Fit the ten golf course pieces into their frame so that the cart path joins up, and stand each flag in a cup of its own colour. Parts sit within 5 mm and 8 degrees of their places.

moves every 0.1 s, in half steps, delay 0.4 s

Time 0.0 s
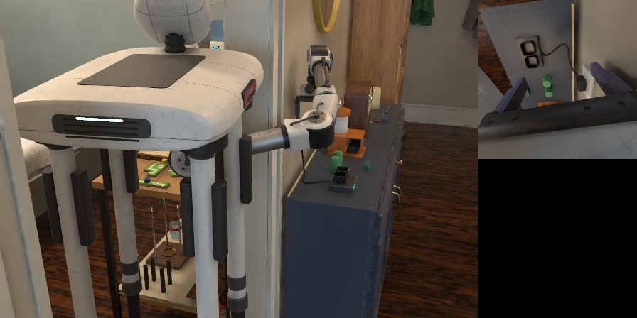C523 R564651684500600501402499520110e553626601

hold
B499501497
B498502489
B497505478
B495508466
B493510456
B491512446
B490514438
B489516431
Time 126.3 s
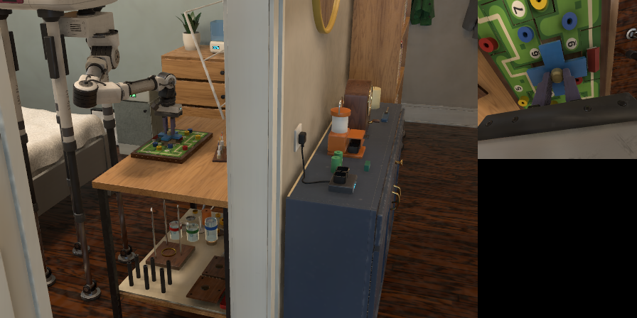C523 R423699796500600501406499533021e354637737

hold
hold
hold
R502500501
hold
R502502501
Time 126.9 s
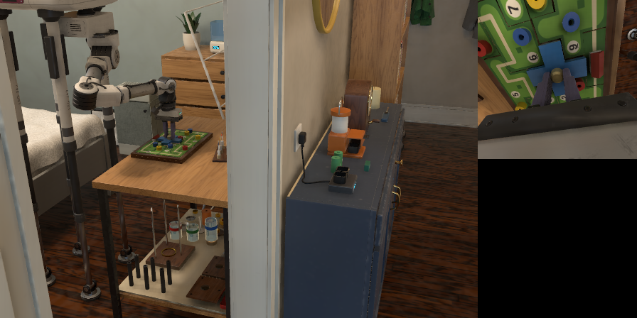C523 R423703796499600501405499533021e354638737

R500504500
R500506500
R499506502
R499506502
R500508500
R500508500
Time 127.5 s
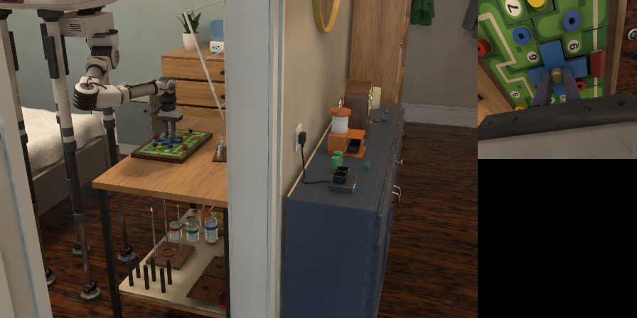C523 R423703796499600501405499533021e354639737

R500508500
R500506500
R500504500
hold
hold
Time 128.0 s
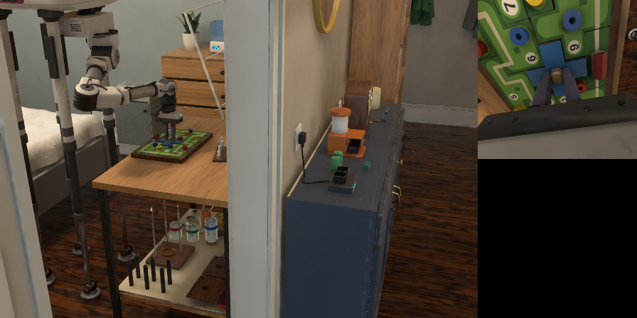C523 R423705796499600501406499533021e354640737

R500500500500500500515
R500500500500500500513
hold
hold
hold
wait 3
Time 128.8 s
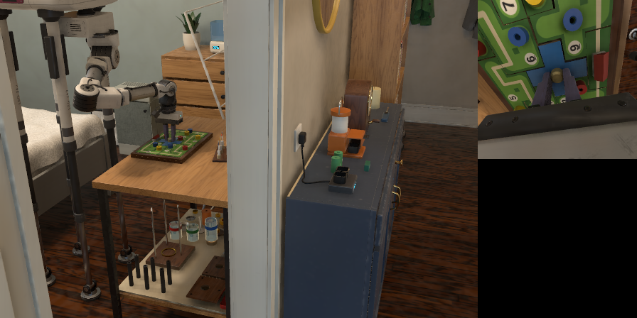C523 R423706796500600501406499533024e354640737

R500490500
R501478498
R501462498e501476496
R504452498e506470495
R525448496500496500500
R547452489500492500500
R566464485500488500500
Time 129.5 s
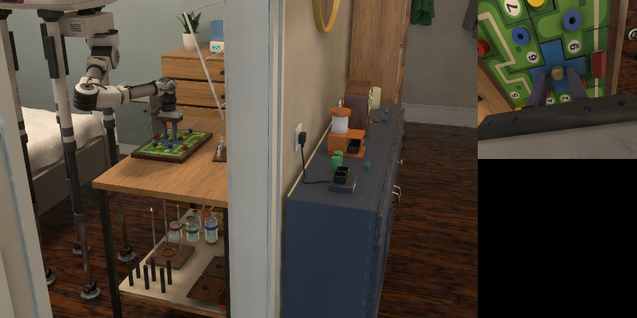C523 R423703796500600501406499533034e354639737

R576478485500486500500
R580486483500486500500
R581488481500486500500
R580486483500486500500e558488511
R580486483500486497500e557484513
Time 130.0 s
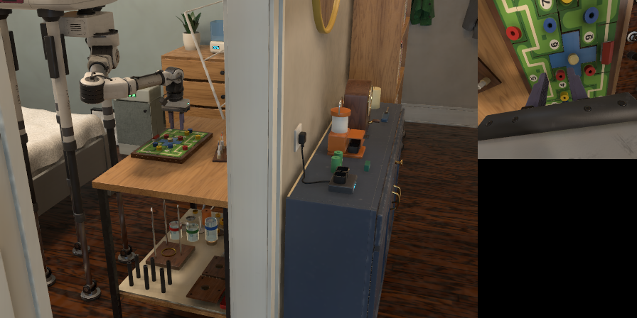C523 R434691794499600501404499527034e362632736

R580486483500488497500e556484514
R582488484500490500500e557490516
R583492482500492500500e561492521
R583500479e556496522
R581502478500498497500e552496524
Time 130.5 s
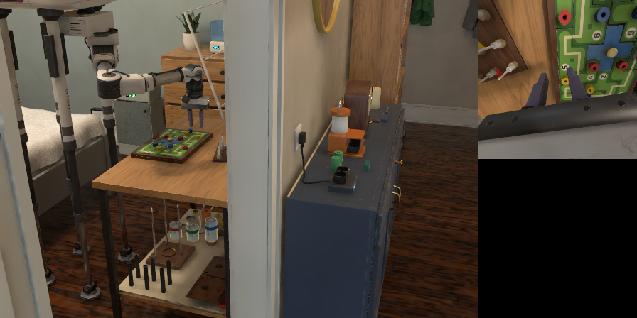C523 R455688789499600501401499514034e377629739

R574512481
R550538488
R521562495
R503568495
R498560499e498526503
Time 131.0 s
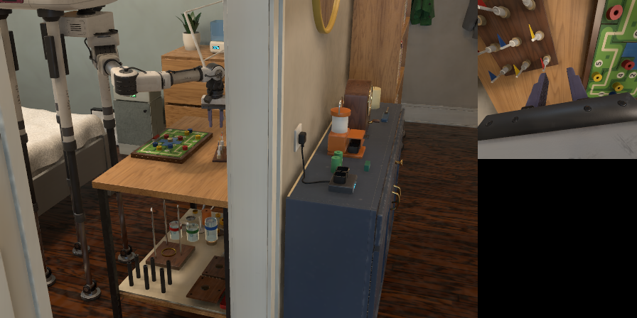C523 R476687784499600501400499509034e393628744

R498548499e500518503
R500536500
R501524498
R500516500
hold
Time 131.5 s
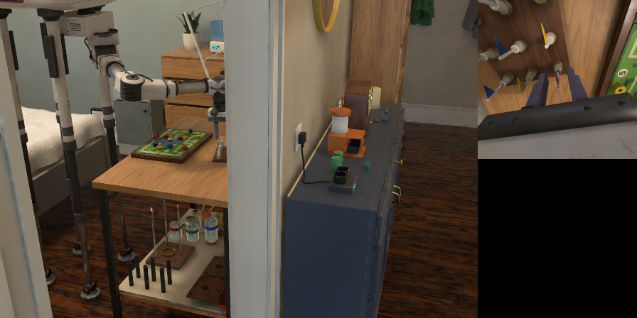C523 R480701783499600501400499509034e397634747

hold
hold
R498500499500500500496
R497500500
hold
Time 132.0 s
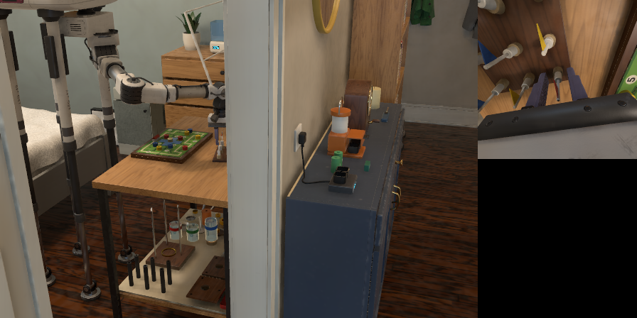C523 R480706783500600501400500509034e397637748

R499500502500500500496
R500500500
R500500500500500500496
hold
R500500500500500500496
hold
R500500500500500500496
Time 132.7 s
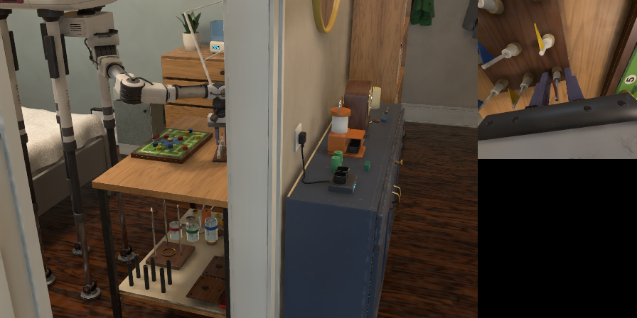C523 R480706783500600501400500509026e396637748

hold
R500500500500500500496
hold
R500500500500500500497
hold
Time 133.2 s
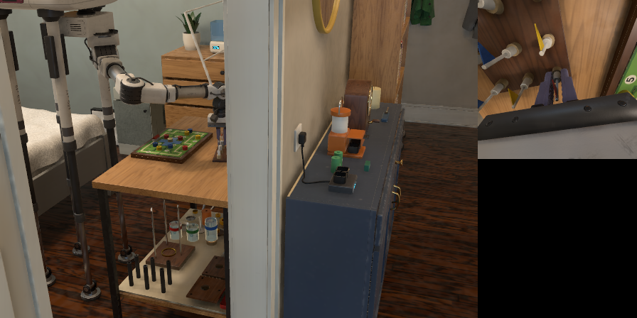C523 R480706783500600501400500509014e396637748

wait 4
R500490500
R500478500
R500464500
R497458500
R484454506
R466458513e479476485
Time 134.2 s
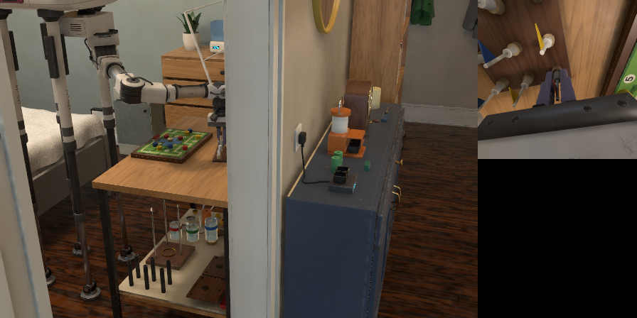C523 R480705783500600501400500509011e396637748

R446474521e471484482
R436490526e462494481
R430500527
R428500526
R431502525
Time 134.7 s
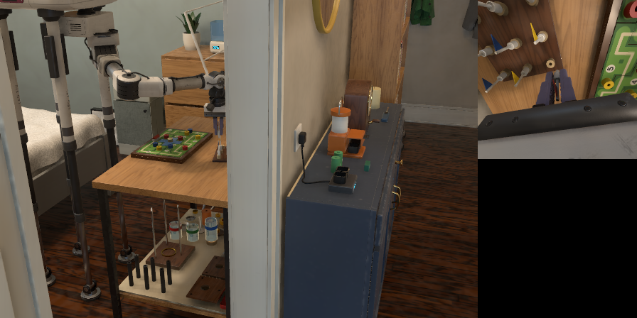C523 R475694785500600501400500509011e394632745

R437500524
R444500522e470498491
R452500520
R463500515
R472502512
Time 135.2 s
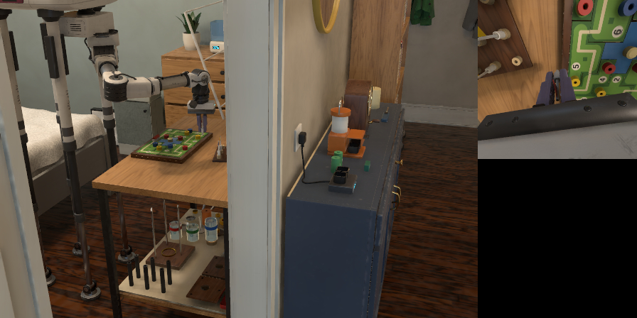C523 R458694792500600501400500509011e383632741

R481502506
R488500504
hold
hold
R500500500
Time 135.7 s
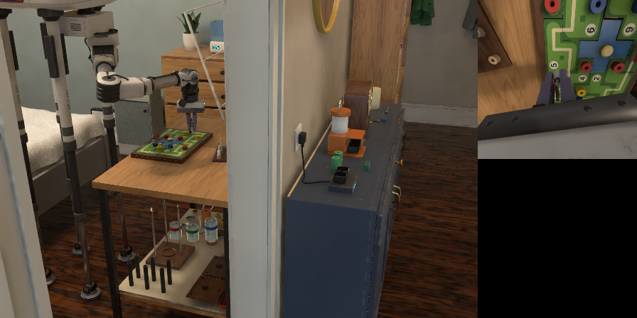C523 R447694796500600501400500509011e376633739

hold
R499500502
R492500504
R483502507
R469502510
R459504513
R447502519
